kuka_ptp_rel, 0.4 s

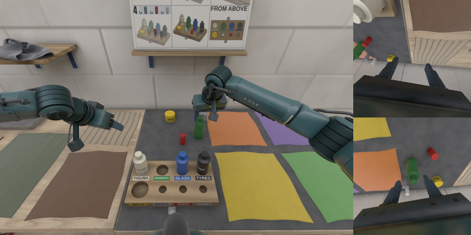R joints 74 26 -70 82 -119 86 -138, 592 -109 983, 34 6 -94, -18 98 0, 57. L joints 110 62 -116 120 66 -53 53, 503 231 1015, 56 -15 -82, 26 97 0, 70. Torso joints 426. Base. Head 0 39. Camera 115 0 1365, 78 0 -63, 0 -100 0

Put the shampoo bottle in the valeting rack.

R: PTP_REL {A1 -2.20, A2 -1.98, A3 -1.73, A4 -4.63, A5 -1.87, A6 -4.37, A7 -1.39}
L: PTP_REL {A1 0.02, A2 0.02, A3 0.00, A4 0.05, A5 -0.02, A6 -0.02, A7 0.03}
